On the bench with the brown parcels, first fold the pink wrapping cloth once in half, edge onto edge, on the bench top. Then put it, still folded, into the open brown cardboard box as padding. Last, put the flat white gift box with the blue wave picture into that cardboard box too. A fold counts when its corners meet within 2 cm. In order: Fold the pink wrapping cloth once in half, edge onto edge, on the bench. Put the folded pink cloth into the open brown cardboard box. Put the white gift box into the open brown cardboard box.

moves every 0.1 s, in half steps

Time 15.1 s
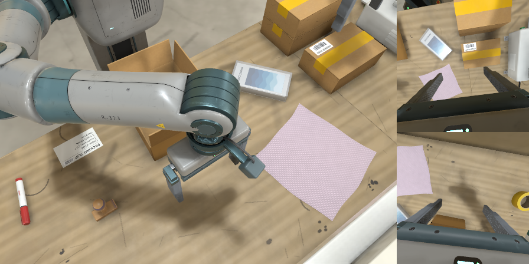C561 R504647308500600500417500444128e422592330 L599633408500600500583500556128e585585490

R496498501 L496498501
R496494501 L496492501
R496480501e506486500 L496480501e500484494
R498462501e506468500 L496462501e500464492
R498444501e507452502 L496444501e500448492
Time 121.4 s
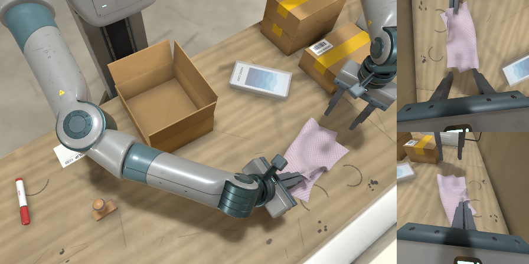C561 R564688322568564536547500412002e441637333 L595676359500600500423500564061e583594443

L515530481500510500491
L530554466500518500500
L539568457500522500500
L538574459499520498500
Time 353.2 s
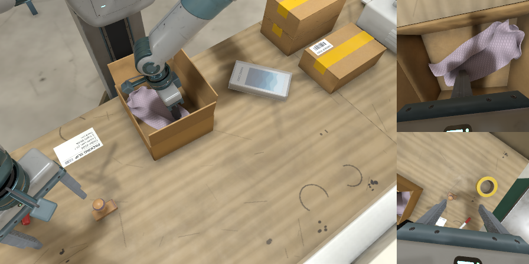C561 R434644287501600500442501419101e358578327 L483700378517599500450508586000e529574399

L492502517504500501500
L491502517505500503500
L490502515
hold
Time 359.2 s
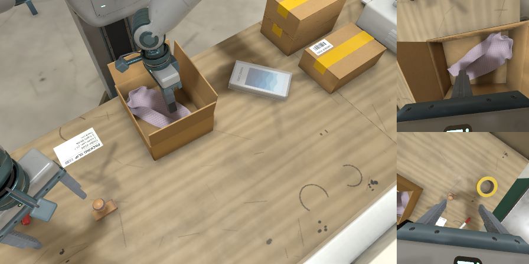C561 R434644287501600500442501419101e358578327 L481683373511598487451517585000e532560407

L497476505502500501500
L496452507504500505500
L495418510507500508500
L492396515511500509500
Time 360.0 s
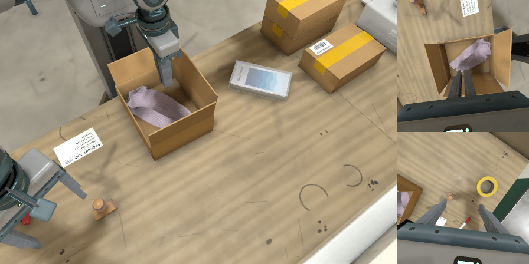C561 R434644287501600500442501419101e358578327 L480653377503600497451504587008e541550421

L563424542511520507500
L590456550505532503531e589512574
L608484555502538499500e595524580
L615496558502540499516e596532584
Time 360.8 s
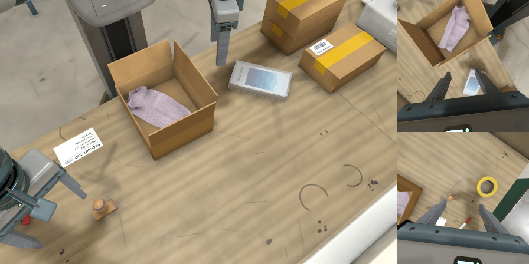C561 R434644287501600500442501419101e358578327 L515646394499600500490500599087e572558451

L617504557499538498500e569550605
L617504557501538498518e560552603
L617506555502540499500e554556603
L614512554502540499511e546556599
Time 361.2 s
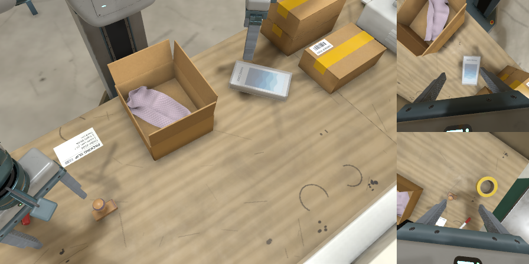C561 R434644287501600500442501419101e358578327 L536647404499600500514500599118e583566470

L604530548501536498500e540558584
L590550542499530498500e533562569
L561578530e525562536
L532596518e520556511
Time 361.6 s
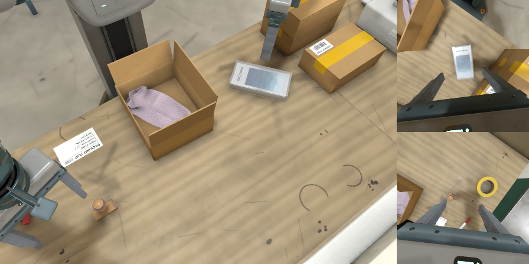C561 R434644288501600500442501419101e358578327 L550657410499600500529500596118e590577484

L511590507501502498500e513542488
L501570504e508530483
L499538502
L499516502
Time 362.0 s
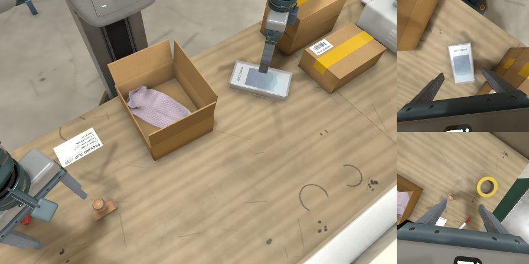C561 R434644287501600500442501419101e358578327 L551669411500600501530499595118e592583483

hold
hold
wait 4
L500498500
hold
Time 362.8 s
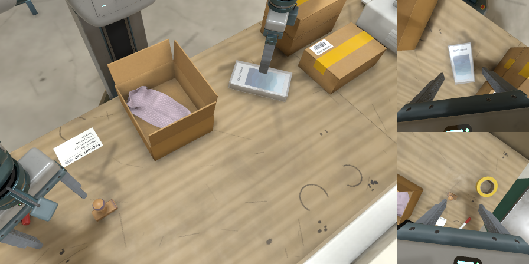C561 R434644287501600500442501419101e358578327 L551669411500600500530499595118e592583483

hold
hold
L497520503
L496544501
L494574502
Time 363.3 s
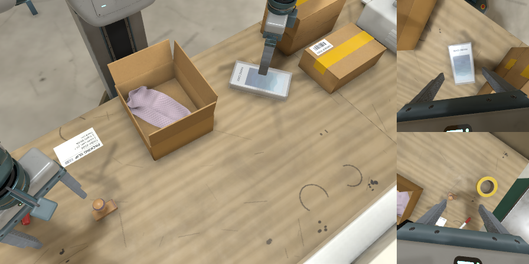C561 R434644287501600500442501419101e358578327 L551672410500600501530499595118e592585482

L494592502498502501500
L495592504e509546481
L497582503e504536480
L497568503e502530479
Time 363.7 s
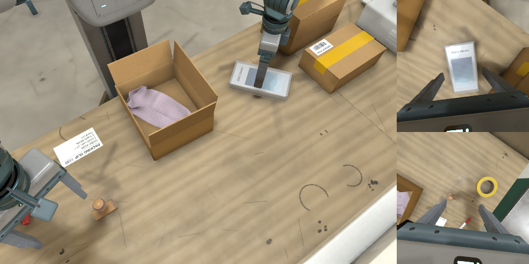C561 R434644287501600500442501419101e358578327 L550687410500600500531500595118e593592478

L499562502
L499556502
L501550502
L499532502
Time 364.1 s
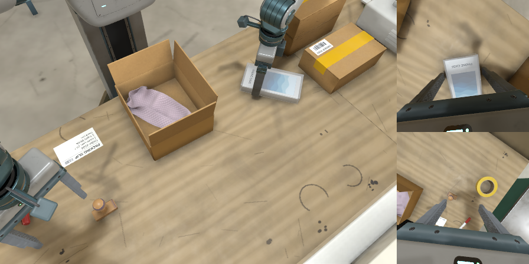C561 R434644287501600500442501419101e358578327 L550698410500600500531500595118e594598476

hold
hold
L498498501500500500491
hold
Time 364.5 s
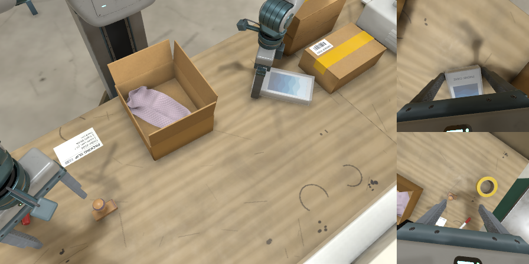C561 R434644287501600500442501419101e358578327 L550700411500600500531500595110e594599476

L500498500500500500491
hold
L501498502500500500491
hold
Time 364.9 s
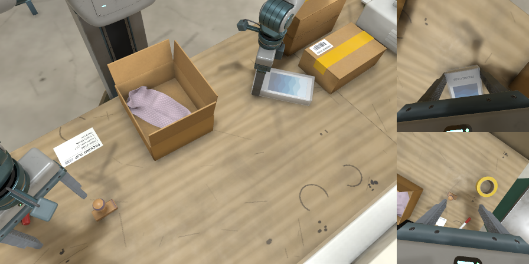C561 R434644287501600500442501419101e358578327 L550700410500600500531500595094e594599475

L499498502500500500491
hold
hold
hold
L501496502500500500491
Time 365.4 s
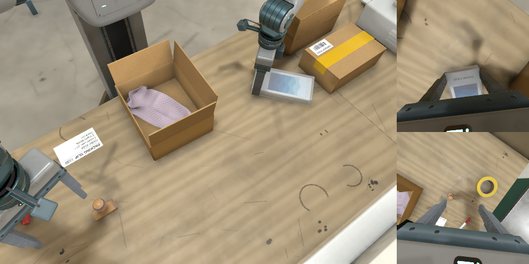C561 R434644287501600500442501419101e358578327 L550700410500600500531500595091e594599475

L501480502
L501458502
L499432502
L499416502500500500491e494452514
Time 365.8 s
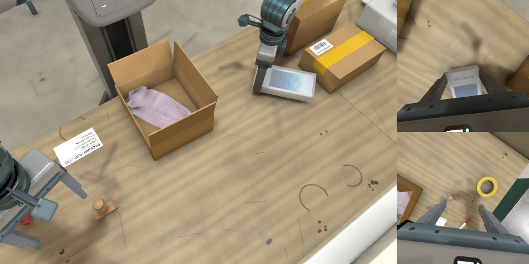C561 R434644287501600500442501419101e358578327 L550694410500600500531500595089e594596477

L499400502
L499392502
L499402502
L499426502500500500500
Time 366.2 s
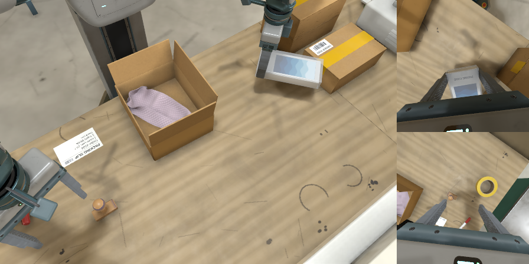C561 R434644287501600500442501419101e358578327 L550677411500600500531500595087e592587481

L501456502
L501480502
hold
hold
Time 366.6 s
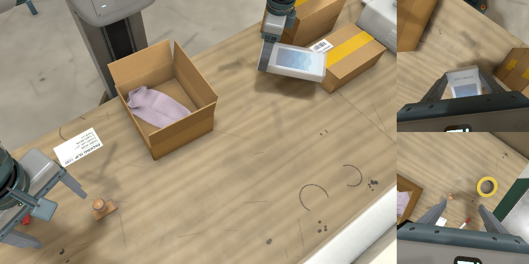C561 R434644287501600500442501419101e358578327 L550671411500600500531500595087e592585483

L485514505
L472530510499500498500
L456546515e502512470
L451552517e499516463
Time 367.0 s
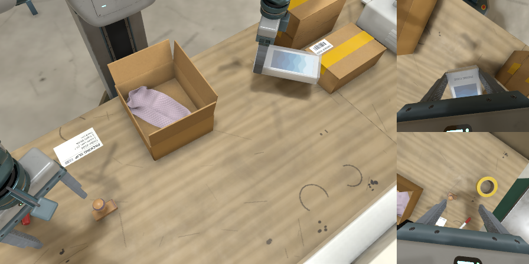C561 R434644287501600500442501419101e358578327 L546676412500600500531500595087e592586480

L447558518e501522460
L447560518e500528456
L449558517e500530456
L455554518e498530459
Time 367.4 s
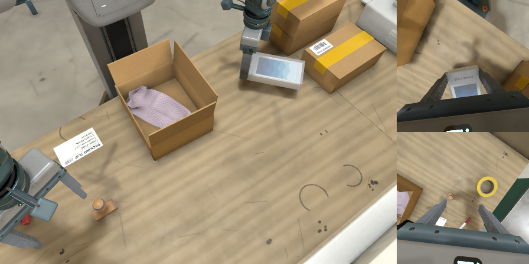C561 R434644287501600500442501419101e358578327 L537686414501600500531500595087e592590473

L467548514
L478540509
L487534506
L493534504
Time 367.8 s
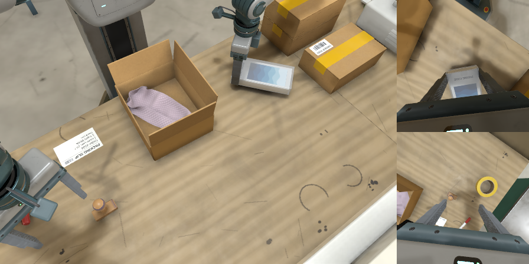C561 R434644287501600500442501419101e358578327 L533694416500600500531500595087e592595468

L497534503
L499532502500500500512
L501520502
hold
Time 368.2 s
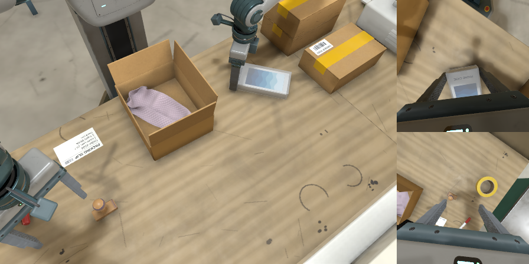C561 R434644287501600500442501419101e358578327 L532700416500600500531500595099e592599466

hold
L499498502499500498523
hold
hold
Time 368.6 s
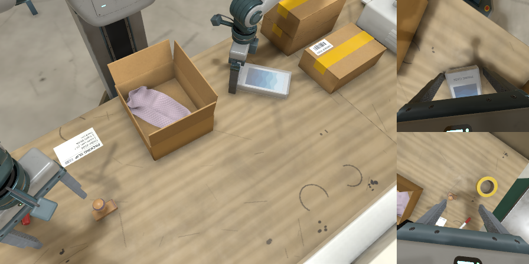C561 R434644287501600500442501419101e358578327 L532700416501600500531500595122e592599466

L500500500
hold
hold
L501498502
L512492498
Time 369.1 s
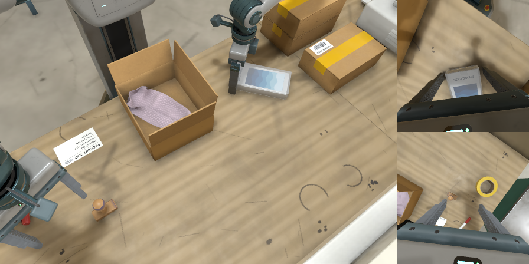C561 R434644287501600500442501419101e358578327 L532700416501600500531500595122e592600466

L525488495
L542488487e506486527
L554492486e505490530
L561496482e508494533
